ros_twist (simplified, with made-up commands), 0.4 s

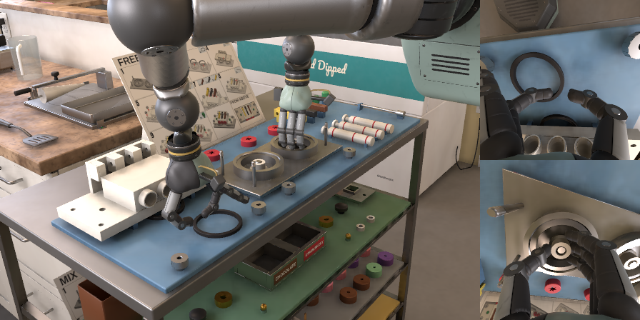R 490 -80 52, 0 5 -100, -34 94 5, 27, tips 0 -22 145, 23 17 146, 0 23 147, -23 17 146. L 422 338 40, -2 -10 -100, 18 98 -10, 21, tips 0 21 129, 23 -101 131, 0 -18 131, -23 -102 130. Base. Camera -231 934 566, 61 -68 -42, -75 -66 -4

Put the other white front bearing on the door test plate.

right_twist: {linear: {x: -0.001, y: 0.001, z: -0.010}, angular: {x: 0.00, y: 0.00, z: 0.00}}
right_gripper: {position: 0.012}
right_thumb: {thumb_x: 0.000, thumb_y: -0.009, thumb_z: 0.001}
right_index: {index_x: 0.000, index_y: 0.003, index_z: 0.000}
right_middle: {middle_x: 0.000, middle_y: 0.008, middle_z: 0.003}
right_ring: {ring_x: 0.000, ring_y: 0.000, ring_z: 0.000}
left_twist: {linear: {x: 0.000, y: 0.000, z: 0.000}, angular: {x: 0.00, y: 0.00, z: 0.00}}
left_gripper: {position: 0.021}
left_thumb: {thumb_x: 0.000, thumb_y: 0.000, thumb_z: 0.000}
left_index: {index_x: 0.000, index_y: 0.000, index_z: 0.000}
left_middle: {middle_x: 0.000, middle_y: 0.000, middle_z: 0.000}
left_ring: {ring_x: 0.000, ring_y: 0.000, ring_z: 0.000}
cmd_vel: {linear: {x: 0.000, y: 0.000}, angular: {z: 0.000}}
